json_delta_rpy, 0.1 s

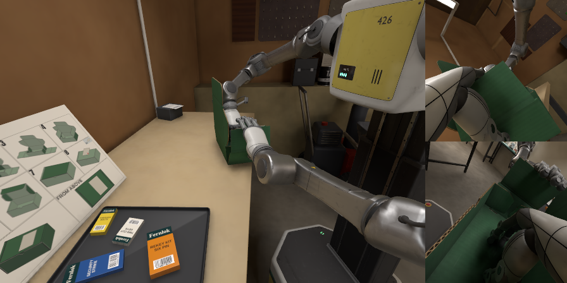R 409 -246 870, -1 3 -100, 2 100 3, 47, tips 12 13 134, 31 73 137, 6 79 135, -12 54 128. L 408 -103 936, 1 -79 -61, 0 61 -79, 104, tips 11 -7 133, 28 -139 120, 5 -145 126, -15 -139 120. Camera 636 527 1263, -14 -89 -43, -98 17 -4

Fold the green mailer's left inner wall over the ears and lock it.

{"right": {"grip": 0.42}, "left": {"position": {"x": -0.3, "y": 2.0, "z": 0.9}, "rotation": {"roll": -2.0, "pitch": 0.1, "yaw": 0.0}}}
